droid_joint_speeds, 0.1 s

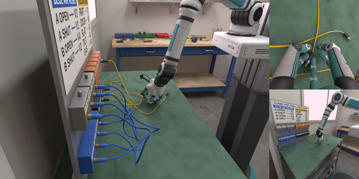R joints -28 61 102 114 -37 79, 557 112 30, 27 -49 -83, -96 -23 -17, 32, tips 0 -24 146, 22 -7 146, 14 19 146, -17 18 144, -25 -5 144. Torso joints 849. Base. Camera 638 1001 520, 1 -90 -45, -100 -1 1

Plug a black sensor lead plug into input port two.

[-0.04, -0.14, 0.07, 0.12, -0.04, -0.09, 0.68, 0.000, 0.000, 0.000, 0.010, 0.001, -0.002, 0.009, 0.007, -0.008, -0.009, 0.024, -0.001, -0.031, -0.010, 0.000, 0.000, 0.000, 0.000, 0.00]
